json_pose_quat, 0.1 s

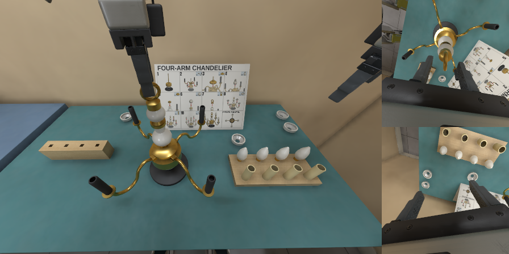R 382 -361 336, 22 -11 -97, -44 87 -20, 95. L 362 85 354, 0 0 -100, 97 24 0, 50. Base. Head 0 46. Camera 120 0 475, 70 0 -72, 0 -100 0
{"right": {"position": [0.382, -0.361, 0.336], "rotation": [0.094, -0.238, 0.963, -0.082], "gripper": 0.095}, "left": {"position": [0.362, 0.085, 0.354], "rotation": [0.001, -0.616, -0.788, 0.001], "gripper": 0.050}, "base": [0.000, 0.000, 0.000], "head": [-0.001, 0.800]}

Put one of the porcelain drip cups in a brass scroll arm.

{"right": {"position": [0.416, -0.378, 0.301], "rotation": [0.098, -0.360, 0.919, -0.125]}, "left": {"position": [0.364, 0.107, 0.379], "rotation": [-0.005, -0.607, -0.795, -0.006]}, "head": [0.001, 0.797]}
